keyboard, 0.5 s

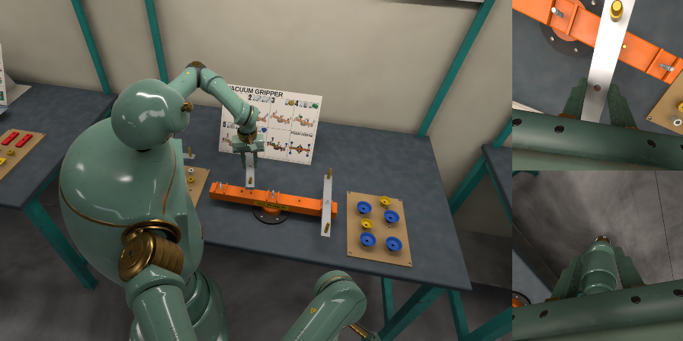R 165 777 235, 0 100 0, -37 0 -93, 45. L 1 859 853, 8 99 -12, -100 8 -2, 30. Base. Camera 1019, 2 72 69, 100 -3 0

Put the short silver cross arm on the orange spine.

L> d71 f4 s73 e10 j1 x12
